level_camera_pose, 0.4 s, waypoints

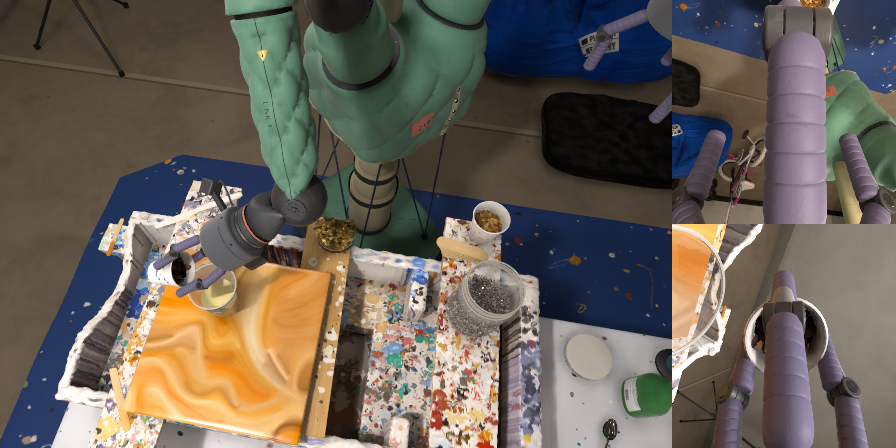R -241 687 261, -80 54 -24, -20 -62 -76, 48. L 374 434 416, 0 100 0, -82 0 -57, 102. Camera 1075, 1 89 45, 100 -1 0
R440672315420554476480438424048 L593609354500600500418500443102

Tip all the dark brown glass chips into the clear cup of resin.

R443674315406527478500436423046 L594609354500600500418500443102
